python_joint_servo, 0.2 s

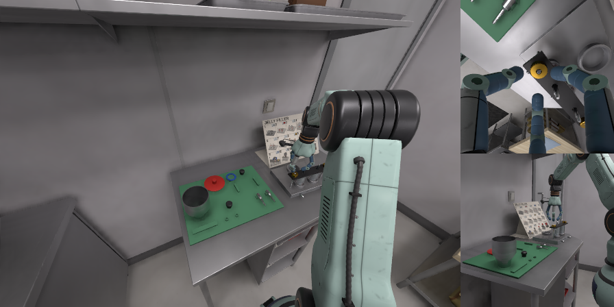R joints 46 24 88 6 63 29, 367 -373 178, 0 0 -100, 21 -98 0, 42, tips 0 -29 146, 25 14 146, -25 15 146. Torso joints 280. Base. Camera 48 167 665, 70 -39 -60, -49 -87 0
arm.servo_j([0.800, 0.417, 1.537, 0.111, 1.099, 0.515])
arm.gripper.move(0.042)
arm.move_thumb(0.000, -0.029, 0.146)
arm.move_index(0.025, 0.014, 0.146)
arm.move_middle(-0.025, 0.015, 0.146)
torso.move(0.280)
base.move(0.000, 0.000, 0.000)

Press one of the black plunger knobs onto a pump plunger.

arm.servo_j([0.769, 0.388, 1.580, 0.108, 1.082, 0.424])
arm.gripper.move(0.048)
arm.move_thumb(0.000, -0.032, 0.146)
arm.move_index(0.028, 0.015, 0.146)
arm.move_middle(-0.028, 0.016, 0.146)
